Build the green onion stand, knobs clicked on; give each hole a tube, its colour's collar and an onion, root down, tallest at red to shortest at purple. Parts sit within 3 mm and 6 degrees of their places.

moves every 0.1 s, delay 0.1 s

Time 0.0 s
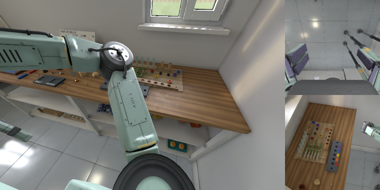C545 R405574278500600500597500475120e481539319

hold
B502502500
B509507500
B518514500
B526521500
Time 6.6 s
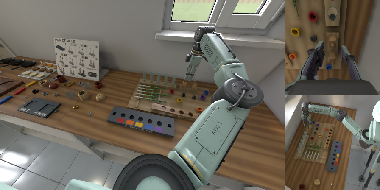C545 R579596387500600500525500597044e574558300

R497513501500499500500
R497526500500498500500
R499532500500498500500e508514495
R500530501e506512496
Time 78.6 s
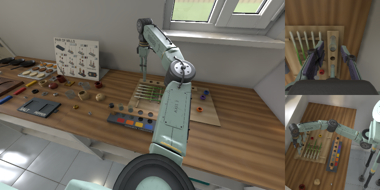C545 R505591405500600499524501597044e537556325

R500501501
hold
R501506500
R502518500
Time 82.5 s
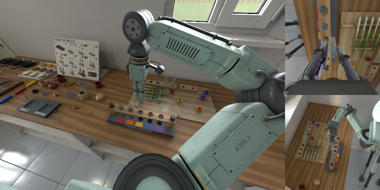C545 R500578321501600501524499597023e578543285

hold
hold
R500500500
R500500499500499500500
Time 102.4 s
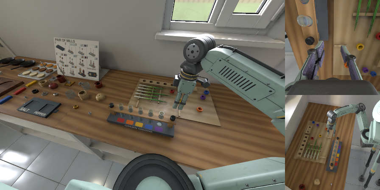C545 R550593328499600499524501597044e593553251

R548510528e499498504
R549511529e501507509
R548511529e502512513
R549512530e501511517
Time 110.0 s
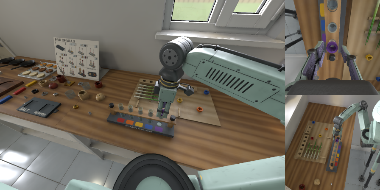C545 R526587313500600500524500597044e589542249

R545505516e507514488
R546508517e507515490
R546511517e507517493
R547512517e506516495
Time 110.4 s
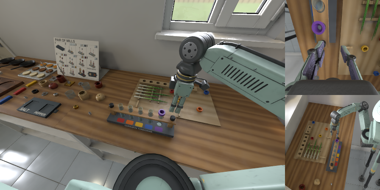C545 R544589320499600500524501597044e592549245

R547513516e505515497
R546513516e505515498
R545514517e504513500
R546515517e503511503
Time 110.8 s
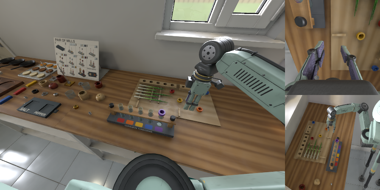C545 R561594325499600499524501597044e593554244

R543516516
R542519516
R537525514
R529528511e503514503
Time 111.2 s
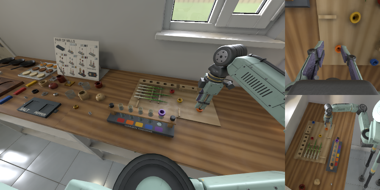C545 R582602333499600499524501597044e595562247

R516519506
hold
hold
hold
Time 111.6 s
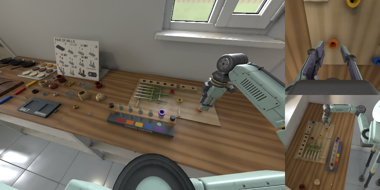C545 R588608335500600500524500597044e596564247

R501513501
R502525502
R501527501
R500520500e501507499
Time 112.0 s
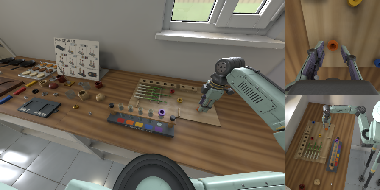C545 R588615336500600500524500597044e596568247

R500510500
hold
hold
R500499500500500500482
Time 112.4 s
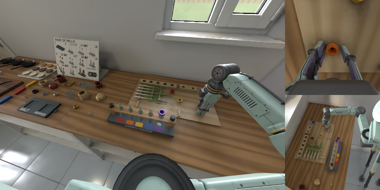C545 R588619336500600500524500597044e596569246

hold
hold
hold
hold
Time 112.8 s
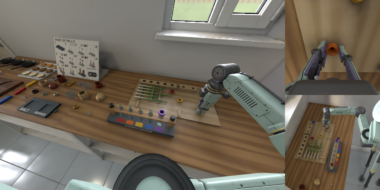C545 R588619336500600500524500597030e596569246

hold
hold
R500500500500500500495
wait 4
R500485500
R496470500
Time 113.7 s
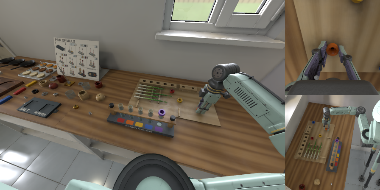C545 R588617336500600500524500597030e596568246

R479467497e497482501
R461474494e497483501
R450479493e497485502
R447482493e496485507
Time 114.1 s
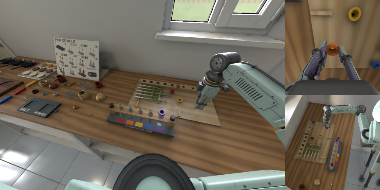C545 R574605334501600500524500597030e595561247

R447484493e496486509
R445484493500500501500e495485512
R445485493e494484515
R445485493e493483518
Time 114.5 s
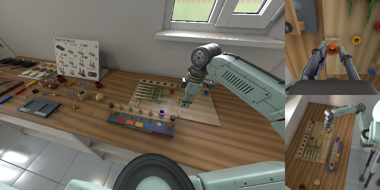C545 R551598330501600500524499597030e593554252

R446485493e492483520
R446486493e490482522
R445486493e487479524
R446486493e486481527
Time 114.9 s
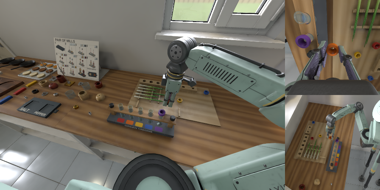C545 R529592327501600500524500597030e588545261

R445486493e486492537
R446487493e484494539
R445487493e480494542
R445488493e476493543
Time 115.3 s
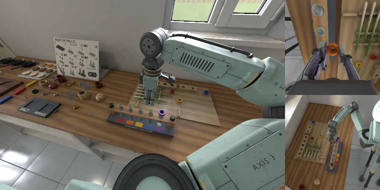C545 R505586324501600500524500597030e581541277

R449493494e475498543
R453498494e475502541
R472500496e484502524
R490500498
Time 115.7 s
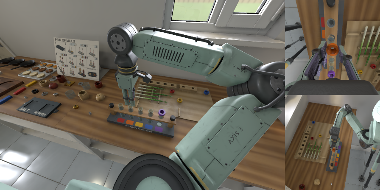C545 R487584322501600500524500597030e571540293

hold
hold
R501513500
R501524499
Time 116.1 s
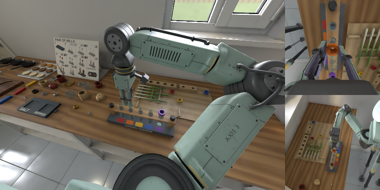C545 R487586322500600500524500597030e571541293

R501524500
R501517500
R500509500
hold
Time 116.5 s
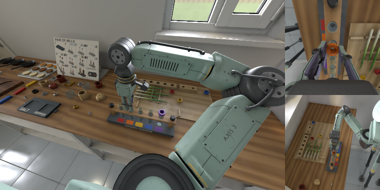C545 R487593321500600500524500597030e573545294

hold
R500500500500500500511
hold
hold
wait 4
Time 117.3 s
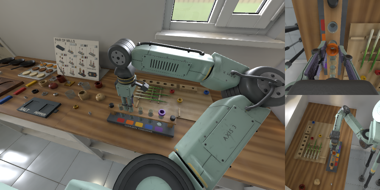C545 R487593321500600500524500597037e573545294

hold
R500498500500500500503
R500488500e499493497
R503478502e498490495
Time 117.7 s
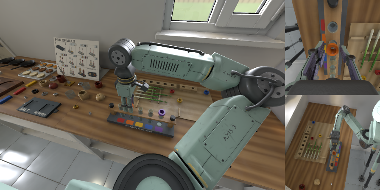C545 R487592321500600500524500597044e572543293

R516482513e506499492
R531493526e513511490
R541504533e517518489
R542510533e516519490
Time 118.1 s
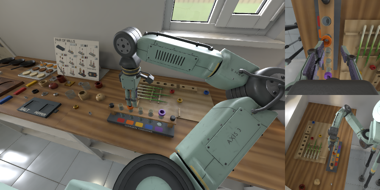C545 R496587329500600500524500597044e577546290

R542513533e514518491
R541513533e511517493
R541513533e510517494
R541513532e506504492
